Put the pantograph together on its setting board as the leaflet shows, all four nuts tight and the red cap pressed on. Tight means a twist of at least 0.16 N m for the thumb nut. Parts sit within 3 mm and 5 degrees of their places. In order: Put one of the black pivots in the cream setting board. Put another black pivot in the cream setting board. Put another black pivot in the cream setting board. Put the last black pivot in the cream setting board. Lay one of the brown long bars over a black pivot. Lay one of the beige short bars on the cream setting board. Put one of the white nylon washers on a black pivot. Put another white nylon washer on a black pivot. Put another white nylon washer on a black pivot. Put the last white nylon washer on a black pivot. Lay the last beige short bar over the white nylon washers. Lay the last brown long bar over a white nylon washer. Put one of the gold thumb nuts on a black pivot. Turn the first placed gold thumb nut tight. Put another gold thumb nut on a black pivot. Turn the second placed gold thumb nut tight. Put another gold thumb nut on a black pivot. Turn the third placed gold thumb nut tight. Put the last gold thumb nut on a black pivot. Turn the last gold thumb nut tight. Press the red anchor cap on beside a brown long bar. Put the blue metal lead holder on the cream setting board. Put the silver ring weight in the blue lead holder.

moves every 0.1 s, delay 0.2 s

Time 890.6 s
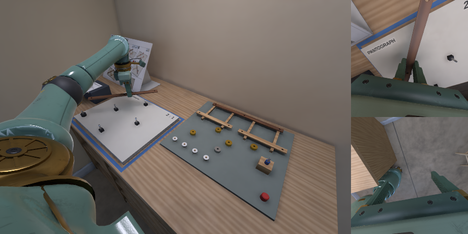C539 R636555200500600500574500432110e607529137 L443593406500600500523500403019e425551338

hold
hold
hold
hold
hold
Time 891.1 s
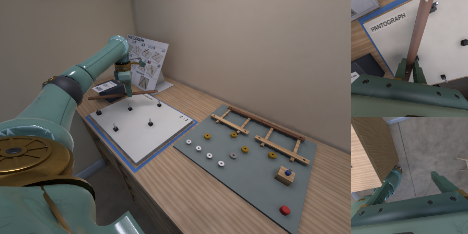C539 R636556200500600500574500432110e607529140 L443593406500600500523500403019e422551338

hold
hold
L509504489499500497500
L517509479497500494500
L513514482497500494500
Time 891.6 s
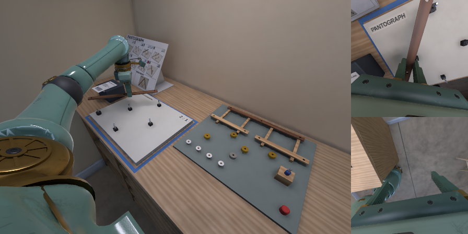C539 R636556200500600500574500432110e607529140 L443593406500600500524500403019e422551338

L507516491498500495500
L503511497
L500503499499500499500
hold
L500499500
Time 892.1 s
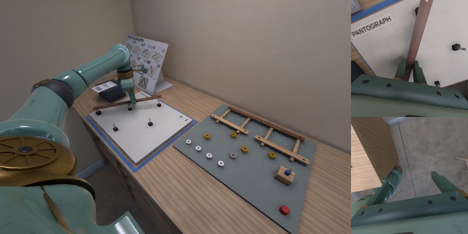C539 R636556200500600500574500432110e607529140 L448600400508600497523495403019e416552334

hold
hold
L499501500
L499502500
L499503500
L499504500
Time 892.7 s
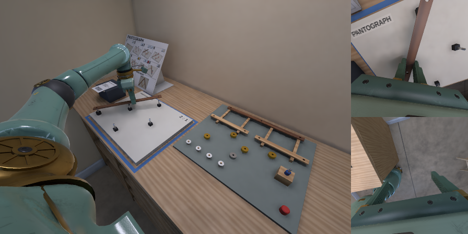C539 R636556200500600500574500432110e607529140 L448600400508600497523495403019e417552335

L500504500
L500504500
L500504500
L500504500
L500504500
